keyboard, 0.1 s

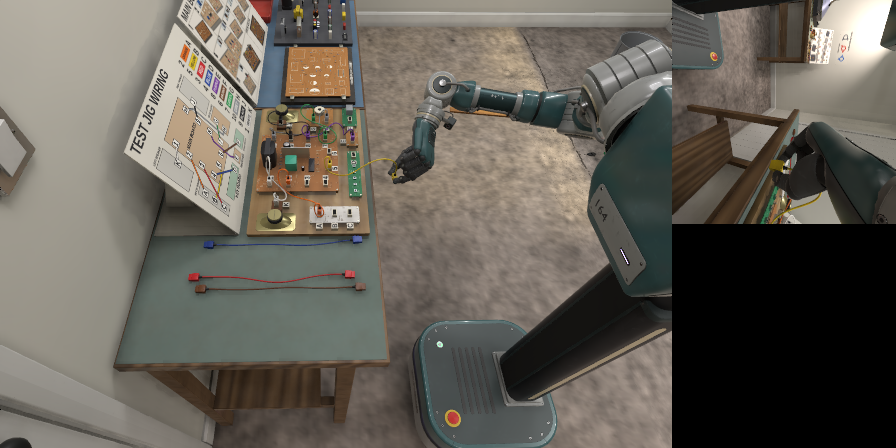R 156 728 652, -73 63 -26, 33 0 -94, 3, tips 15 34 124, 16 59 125, 7 45 63, -10 43 56, -22 41 51. Base. Camera 1550, 1 82 57, 100 -1 0

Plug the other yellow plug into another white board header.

> a2 r9 s4 e2 x3
